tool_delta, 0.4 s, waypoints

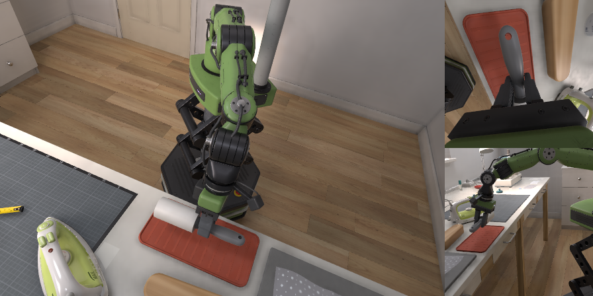R 32 591 287, -12 95 -29, -34 -31 -89, 25. Camera 1432, 9 74 67, 99 -12 0

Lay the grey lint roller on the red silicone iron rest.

R505497507500500499475
